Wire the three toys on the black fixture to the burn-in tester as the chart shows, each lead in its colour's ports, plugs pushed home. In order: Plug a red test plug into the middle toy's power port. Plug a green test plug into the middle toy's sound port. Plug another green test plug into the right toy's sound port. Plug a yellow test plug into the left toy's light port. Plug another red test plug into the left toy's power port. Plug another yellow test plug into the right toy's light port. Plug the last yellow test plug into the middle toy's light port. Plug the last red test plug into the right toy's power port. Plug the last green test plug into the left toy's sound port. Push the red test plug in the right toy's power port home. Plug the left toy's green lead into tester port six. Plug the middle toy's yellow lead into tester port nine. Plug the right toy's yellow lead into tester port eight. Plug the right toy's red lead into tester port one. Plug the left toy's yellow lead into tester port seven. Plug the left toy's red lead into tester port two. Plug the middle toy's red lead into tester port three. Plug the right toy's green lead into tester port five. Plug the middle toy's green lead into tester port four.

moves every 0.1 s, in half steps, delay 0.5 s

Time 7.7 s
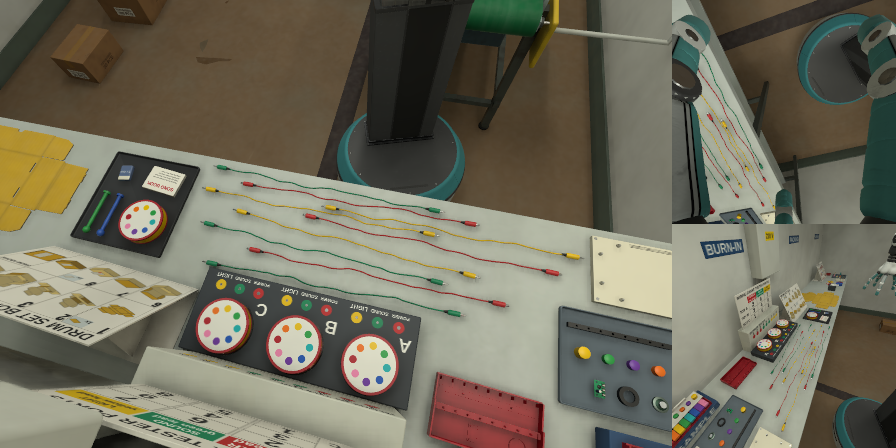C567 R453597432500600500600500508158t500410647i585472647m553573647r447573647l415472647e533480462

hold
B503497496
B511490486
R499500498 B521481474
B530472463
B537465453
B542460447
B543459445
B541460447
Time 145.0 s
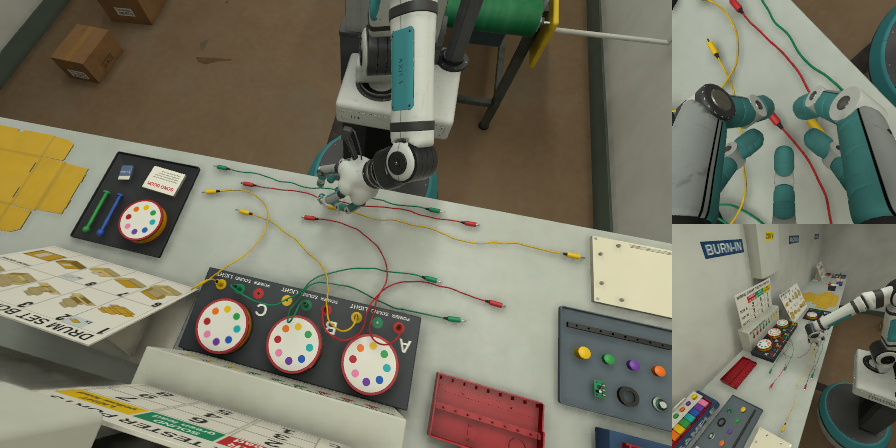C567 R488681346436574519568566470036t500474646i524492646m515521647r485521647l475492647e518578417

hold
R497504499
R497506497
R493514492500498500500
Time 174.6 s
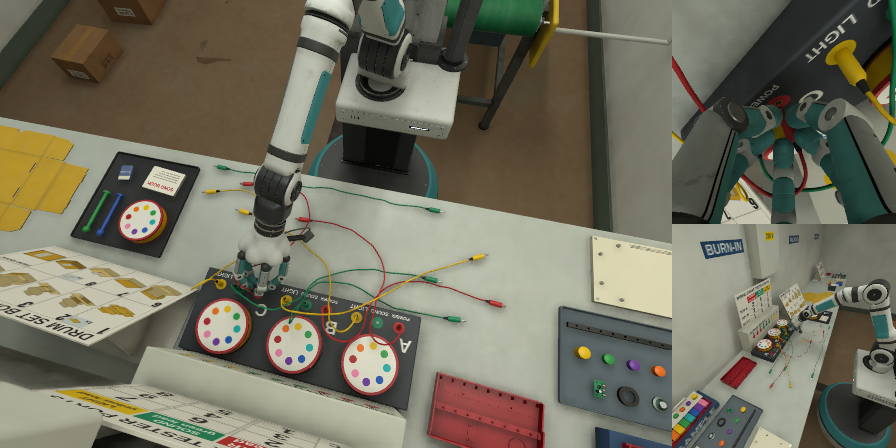C567 R447687292469578445467437430017t500484647i515495646m510513647r490513647l485495646e499585402

hold
hold
R492506501507500495500
R494506502512498493500
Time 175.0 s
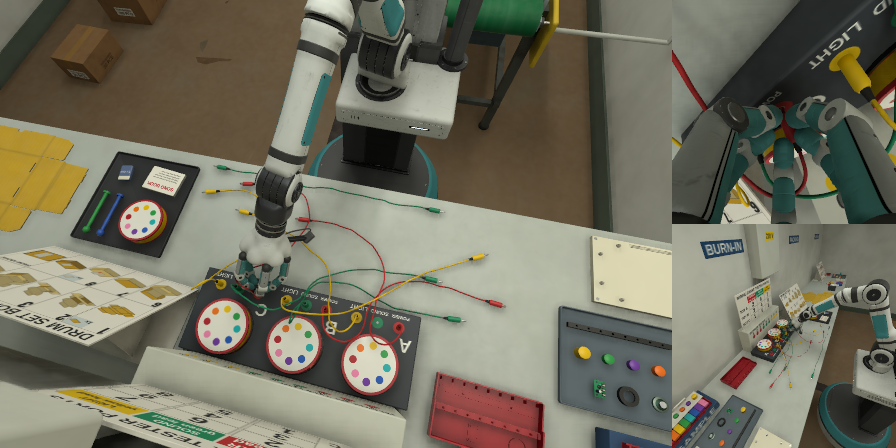C567 R447688292469577445467437430017t500484647i515495646m510513647r490513647l485495646e499585401

R497508503514498492500
R497510503515500490500
R497512503513500490500m480494491
Rr519496492
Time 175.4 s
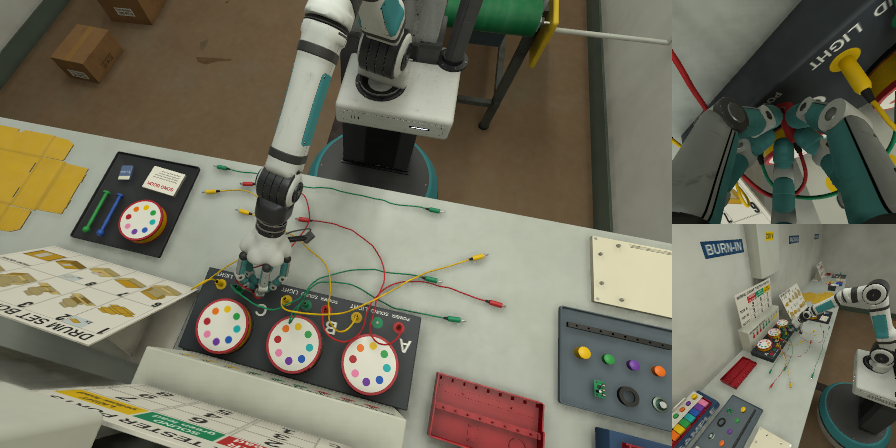C567 R447688292469577444467437430017t500484647i515495646m510513647r490513647l485495646e499585401

R496512502506500498500
R496512502
Rm480493490r519495491
hold
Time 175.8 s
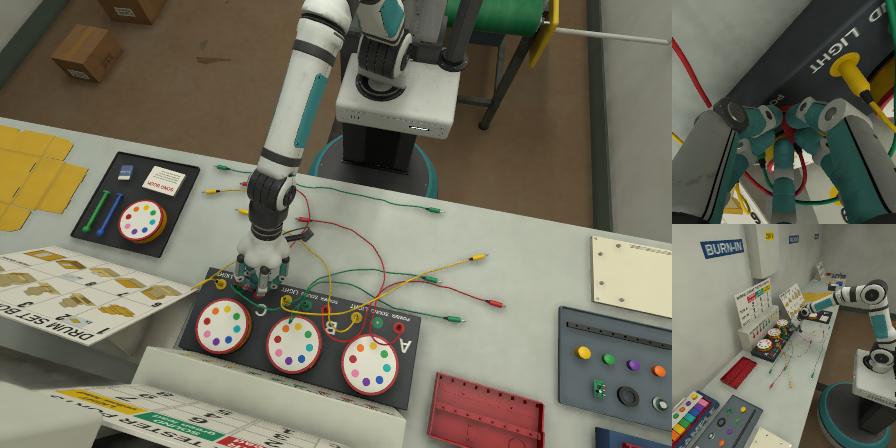C567 R447688293474584452463446425017t500484647i515495646m510514647r490514647l485495646e498586400

Rm480493489r519494491
R494514500
R494516500m480492489r520494490
R494518502r520494490
R494518502m480492489
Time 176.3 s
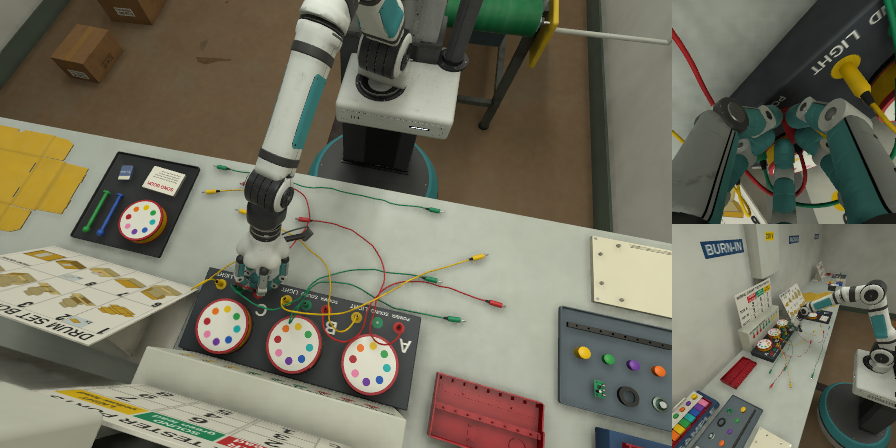C567 R448688293475585454463447423018t500484647i515495646m510514647r490515647l485495646e498586399

R494518502r520493490
R494518502m479492488
R496516502
R496518502m479491488
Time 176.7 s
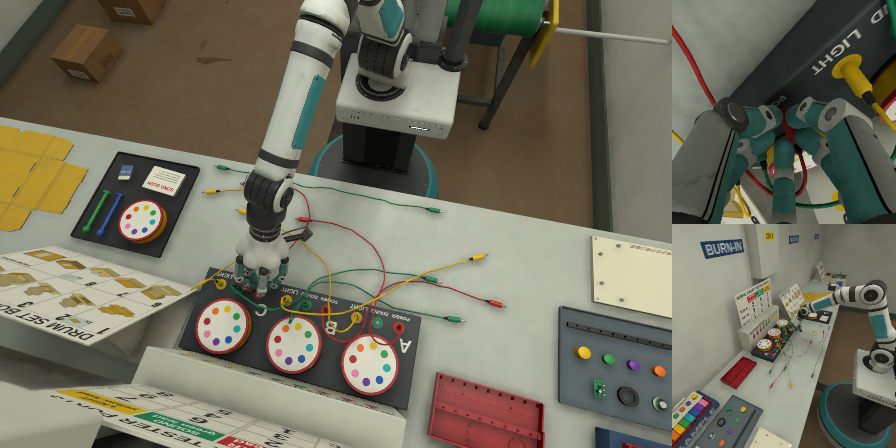C567 R447688293475585453463447423018t500484647i515495646m510514647r490514647l485495646e498586399

hold
hold
hold
R495504498500500500500m478491487r521493489
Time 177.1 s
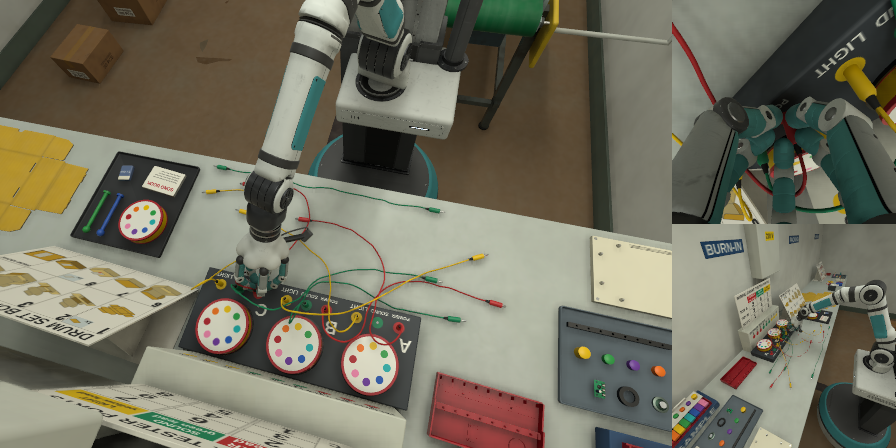C567 R447689293475585453463447423018t500484647i515495646m510514647r490514647l485495646e498586399

hold
Rm478491487r521493489
hold
R496504500500500500500
hold
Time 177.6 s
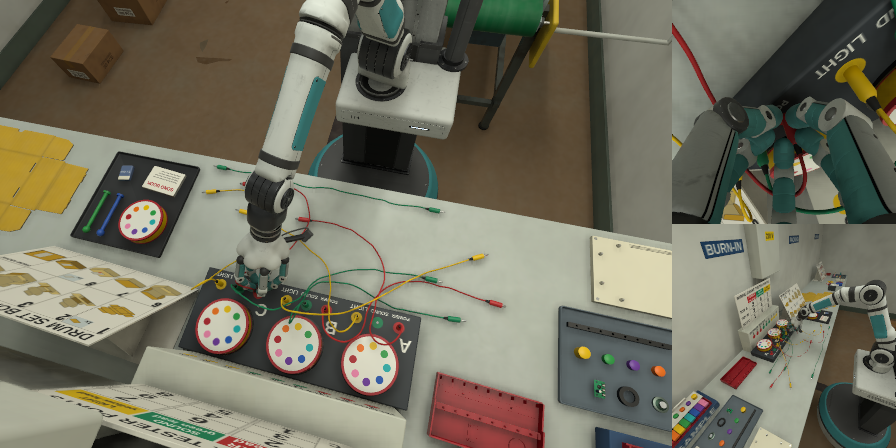C567 R447689293475585453463447424018t500484647i515495646m510514647r490514647l485495646e498586399

hold
Rm477492487
hold
R496508502504500498500t500496500i503499500m479495488r519497490l496499500
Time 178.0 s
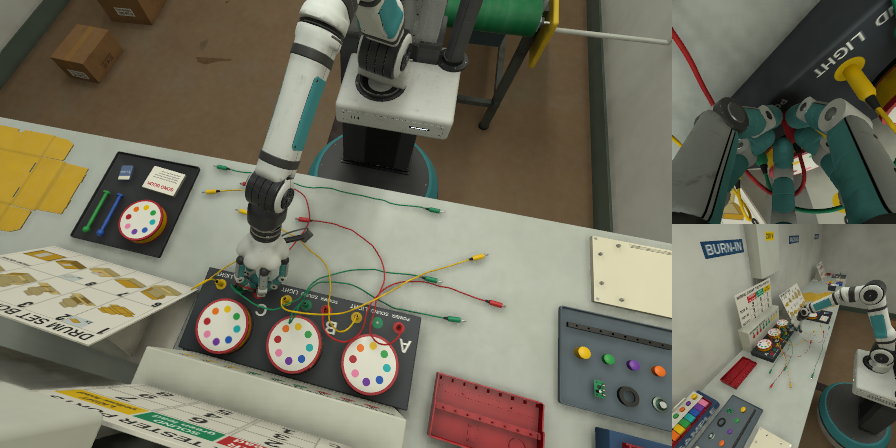C567 R447689293475584453463446424016t500484647i515495646m511513647r490513647l485495646e498586399

R497514503505500496500t500493500i507498500m481498488r517501491l493498500
R498518505507500495500t500491500i509497500m484502489r514505491l491497500
R497514503507500497500t500491501m485502490r514505492
R496510502507500497500t500490502m485501491r513504493
R496504502507500495500t500488503m486499492r512503494
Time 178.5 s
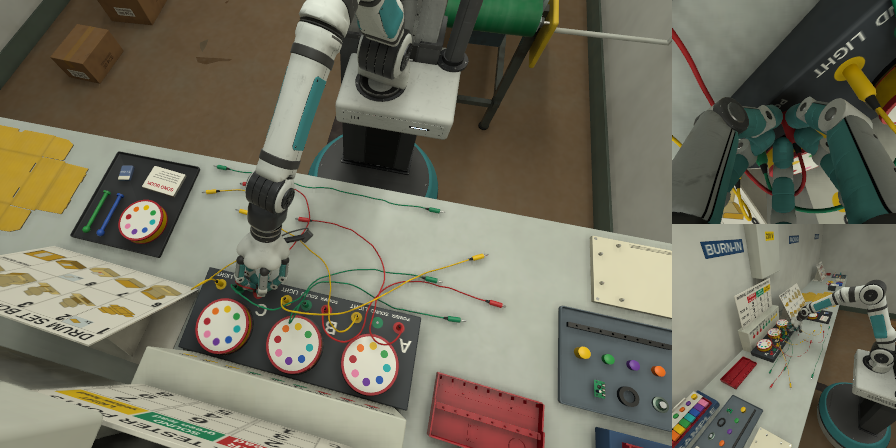C567 R447689293475584453463446424016t500484647i515495646m511513647r490513647l485495646e498586399

R495502504510500494500t500486504m486499493r512502495
R496498506515500494500t500486505m487498494r511502496
R499496507515500494500t500497502r511501497
R501496508512500493500t500504500m487496495
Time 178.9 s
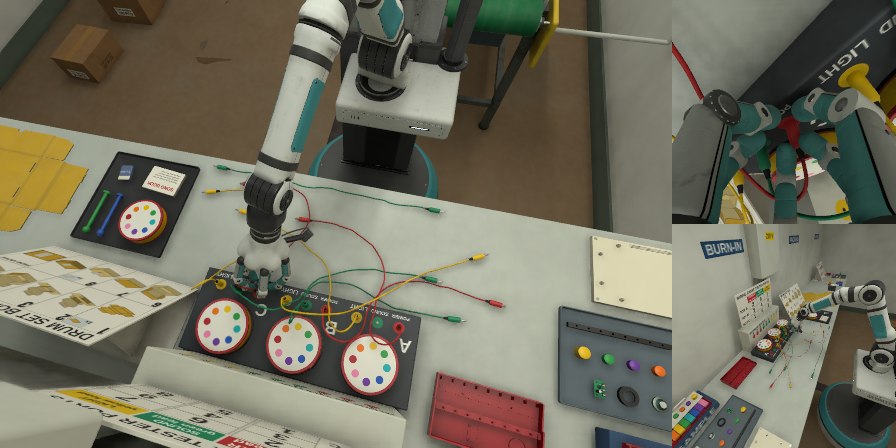C567 R447690294476586455463449422024t500482644i523493646m511519645r489518645l477493646e497587398

R502496510510500494500r510499497
R503494512507500497500r510499497
R504490516504500498500m492496497r506500499
R508486520m504500502r498501502
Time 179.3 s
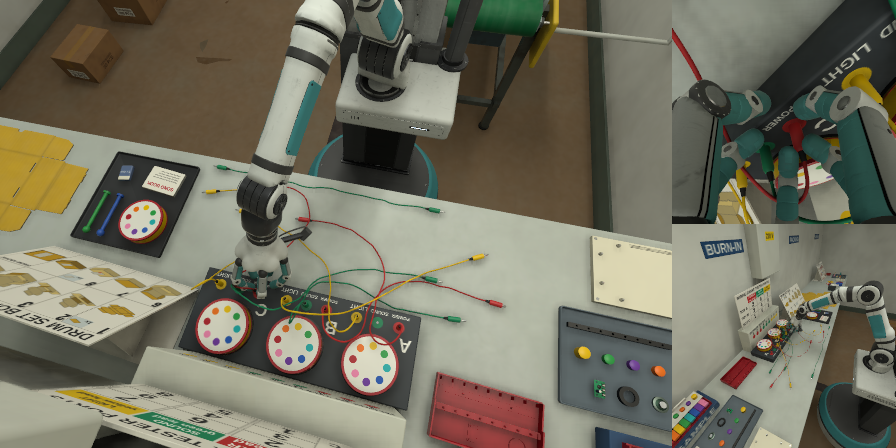C567 R448690295480591463461458418039t500468647i525492646m512523644r489522644l475492646e496588397

R509472527503498501500m506501503r496501502
R512454530505496502500t500501500m506501503r496501502
R502448538512488504500m507499502r493498501
R485456554520476507500r494497501
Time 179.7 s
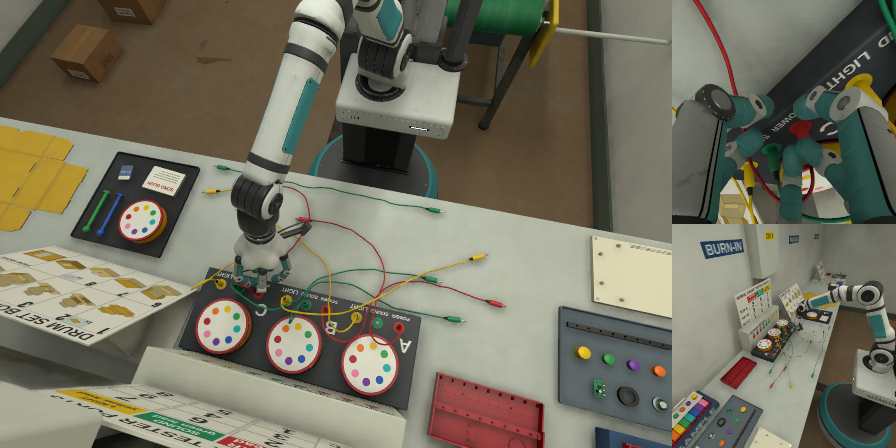C567 R449688298483594469460465415033t500473647i525492646m505522643r493523643l475492646e496588397

R468470565525466509500r496498501
R459482569528464510500
R454492568531464511500
R456494567531464511500
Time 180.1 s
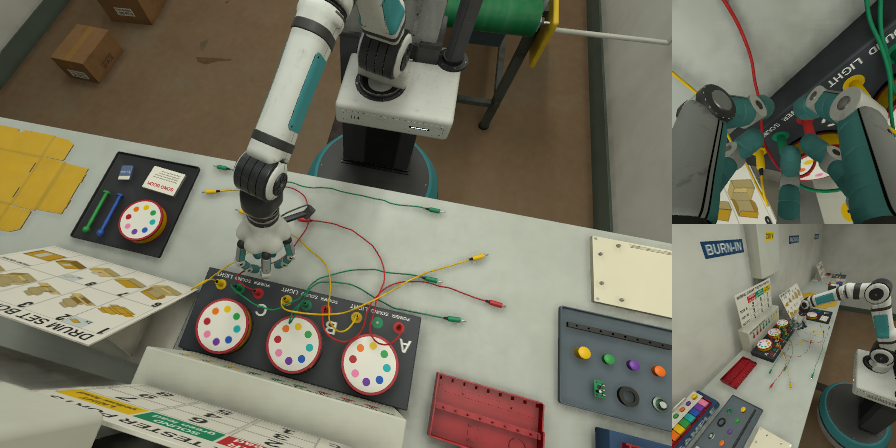C567 R452680305483594471463467413035t500474647i525492646m511523646r490524646l475492646e500584404

R456496567529462512500
R458498567529462512500
R459502564529464512500
R460506561529464512500
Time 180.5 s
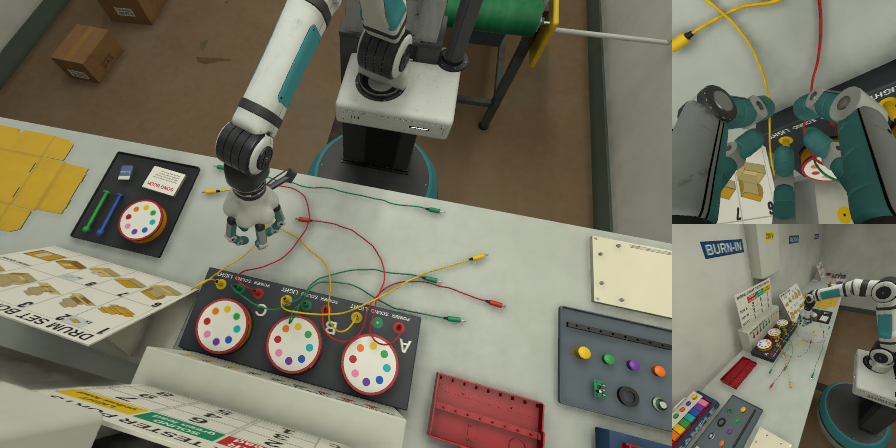C567 R446674318481597482484479404036t500474647i525492646m515521646r485521647l475492646e501581410

R461510563531464513500
R461510563531462513500
R461510563529462512500
R463512563529464512500
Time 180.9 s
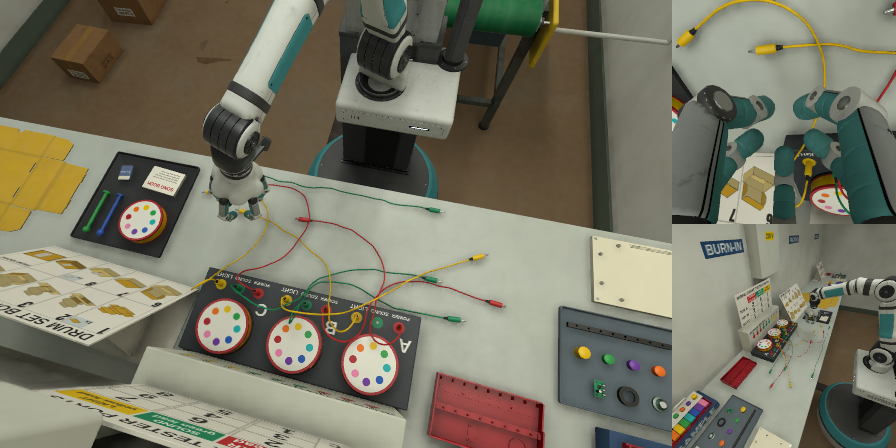C567 R436672336474597498517503401036t500474647i525492646m515521646r485521647l475492646e501580414

R462514561529464514500
R461516559529464512500
R463518558529462512500
R463520558529462512500
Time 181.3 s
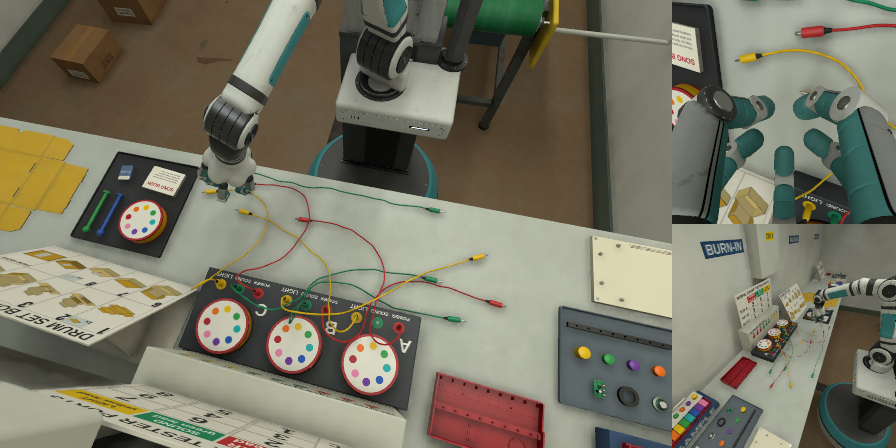C567 R427673350464593510542526413036t500474647i525492646m515521646r485521647l475492646e502579417

R464524556529464514500
R465534553529464514500
R474544543526466511500
R483556528521472509500
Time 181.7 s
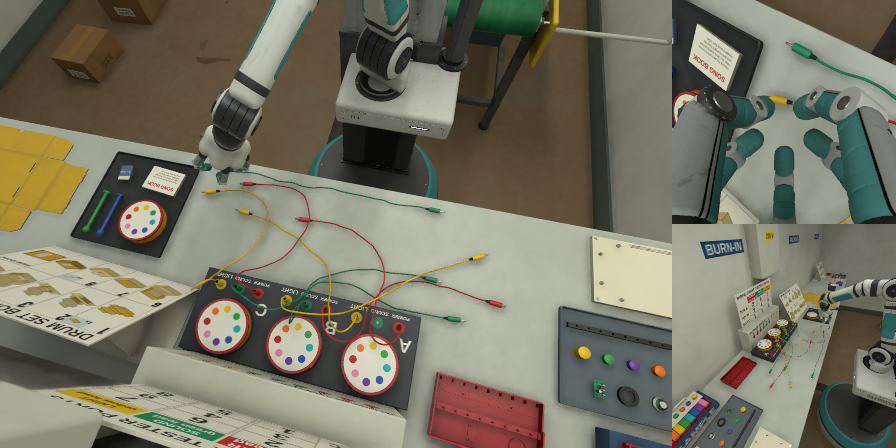C567 R419675365451586518560547436036t500474647i525492646m515521646r485521647l475492646e503578420

R492558512516480507500
R497550503510488504500
R500532500505494502500
R499514498501496502500
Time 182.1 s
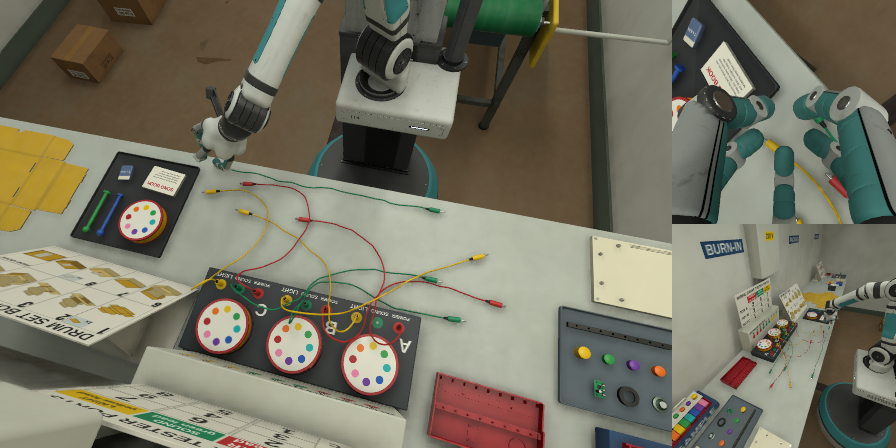C567 R412681377438576519569564467036t500474647i525492646m515521646r485521647l475492646e504578423

hold
hold
hold
R496510491500504500500
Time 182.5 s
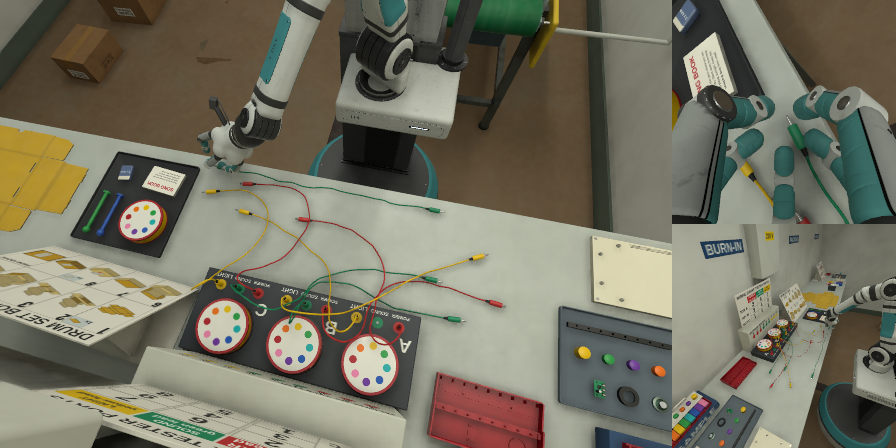C567 R410691380432571518570570483036t500474647i525492646m515521646r485521647l475492646e500579420

R494520485500506500500
R495528487500504500500
R496528491
R496524495
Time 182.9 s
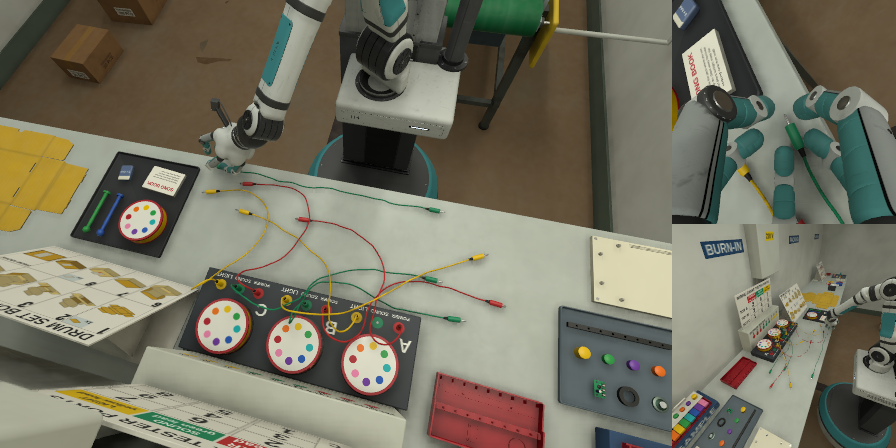C567 R410692380432571517569570484036t500474647i525492646m515521646r485521647l475492646e500579420

R497516497
hold
hold
R497504497
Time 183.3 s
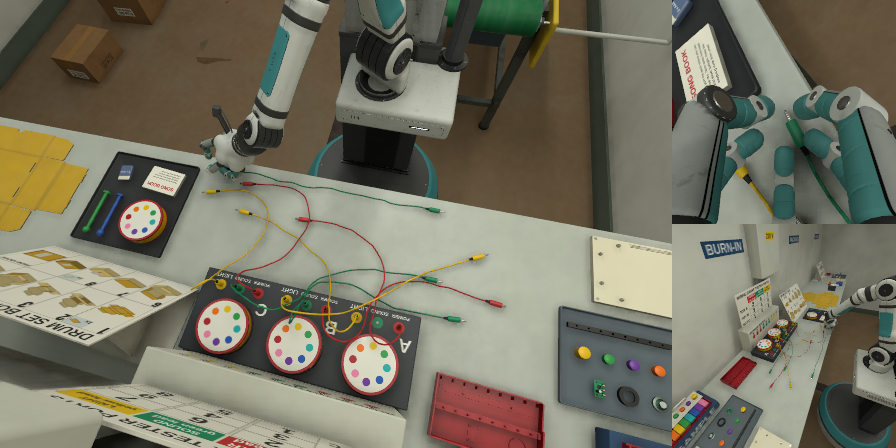C567 R410696378432571519569571482036t500474647i525492646m515521646r485521647l475492646e497580416

hold
Rt500502500i499500500m500499500r501499500l501500500
R497508499t500506500i496501500m497496500r503496500l505501500
R497512499i492503500l508503500
R497514499t500506499i496502500r503497500l504502500
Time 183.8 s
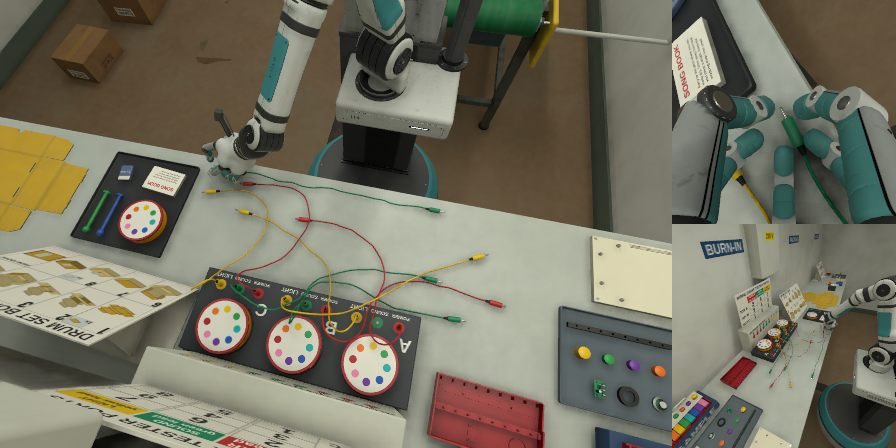C567 R410698378432571519568571482035t500474647i525492646m515521646r485521647l475492646e496581414

R497514499t500505500i495502500m497497501r503497501l505502500
R496512500i496501500r503498501l504501500
R496508500500502500500t500501500i499500500m499502501r501502501l501500500
R495498498t500504498i494502497m496498498r505498498l506502497
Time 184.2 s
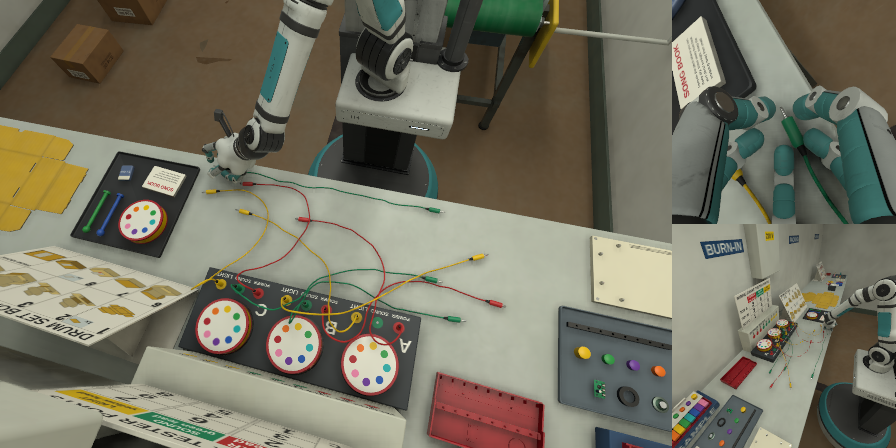C567 R410698378432571519568571482034t500475647i524492646m515520646r485520647l476492646e495581414

R497488497t500501500i499500500m497501501r503502501l501500500
R497474499r504501500
R497468499t500498501m496501501
R497476497t500499500r504500499
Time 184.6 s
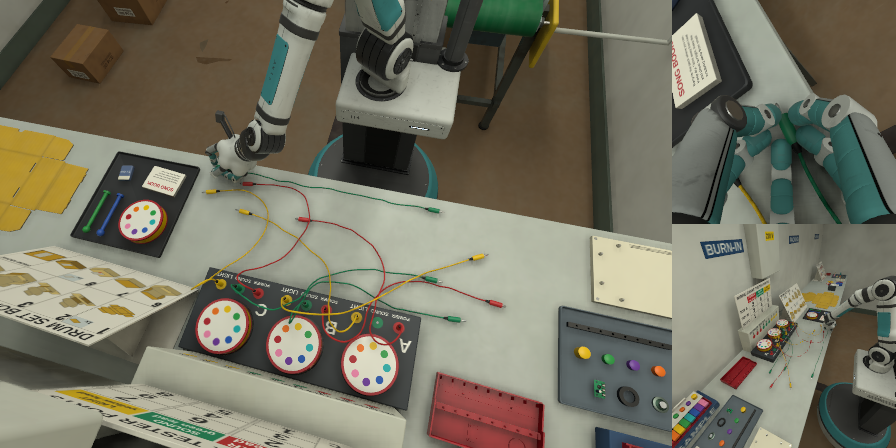C567 R410700378432571519569571482018t500483647i518494647m512512646r488512646l483495647e495582413

R497488497m495500499r504500499
Rm495500498r505499499
R497502497m494499498
Rr506499498
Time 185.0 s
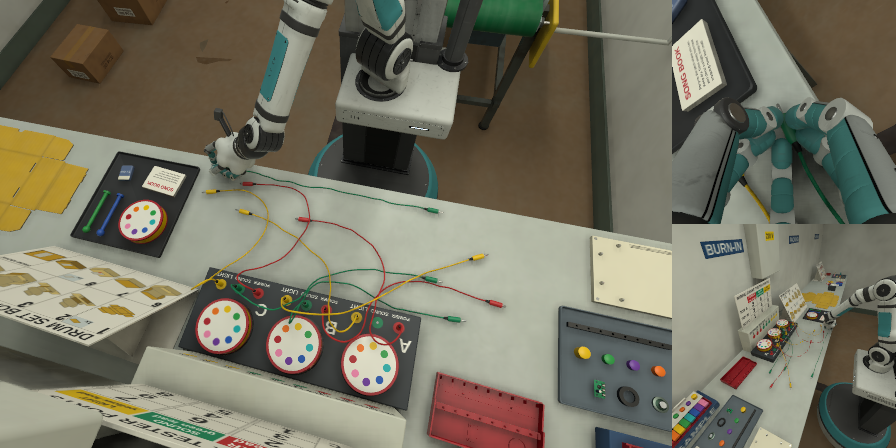C567 R410697378432571519568571481018t500485646i515495646m512513647r488514647l485495646e496581415

Rm494499498
R499498498r507499497
R498478496494504496500m493499497r507499497
R501456493488510492500r507498497
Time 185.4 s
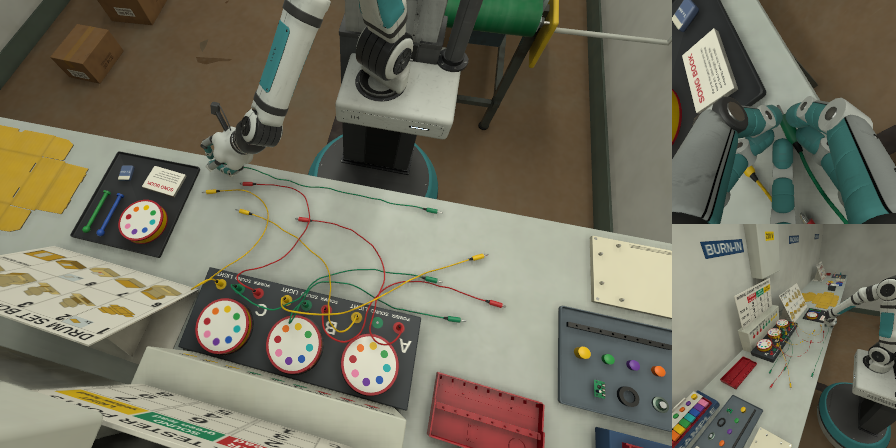C567 R410693378432571519568571481019t500484646i516495647m512514648r488514648l484495647e498580417

R524450479481516486500m493499497
R551454462475522482500r508498497
R570466448475522480500m492499497
R574478444474522478500
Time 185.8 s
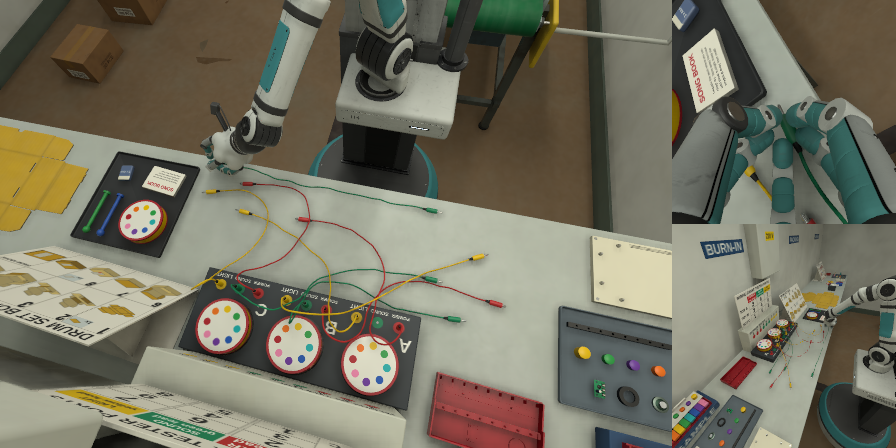C567 R410692378432571519568571481018t500484646i516495647m511514648r489514648l484495647e499580418

R578488442475522480500
R580490442475522480500r509498497
R584494440475522480500m492498497
R586498441475522480500m491498497r509498496
